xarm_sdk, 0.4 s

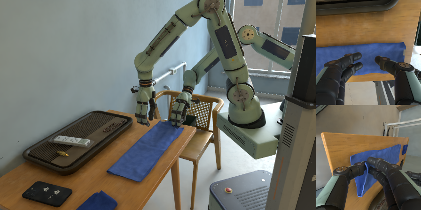R 223 466 793, -49 52 -70, -44 55 71, 0, tips 0 -10 177, 15 6 178, -15 6 179. L 194 632 862, 0 0 -100, 71 -71 0, 34, tips 0 29 177, 15 -27 178, -15 -28 178. Camera -782 873 1384, 87 -26 -41, -30 -95 -4
right.set_servo_cartesian([222.6, 466.1, 793.3, 134.7, -2.5, -139.2])
right.set_gripper_position(0)
right.move_thumb(0.0, -10.1, 177.4)
right.move_index(15.2, 5.8, 178.3)
right.move_middle(-15.2, 6.1, 179.3)
left.set_servo_cartesian([194.3, 632.3, 862.0, 179.9, -0.2, 45.0])
left.set_gripper_position(190)
left.move_thumb(0.0, 29.1, 176.6)
left.move_index(15.2, -27.4, 178.0)
left.move_middle(-15.2, -27.6, 177.7)

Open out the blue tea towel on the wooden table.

right.set_servo_cartesian([224.0, 459.0, 786.3, 135.0, -3.0, -138.7])
right.move_thumb(0.0, 5.1, 170.7)
right.move_index(15.2, -4.3, 174.0)
right.move_middle(-15.2, -6.3, 173.8)
left.set_servo_cartesian([194.4, 632.3, 861.9, 179.9, -0.2, 45.0])
left.set_gripper_position(191)
left.move_thumb(0.0, 29.2, 176.6)
left.move_index(15.2, -27.1, 178.0)
left.move_middle(-15.2, -27.7, 177.7)
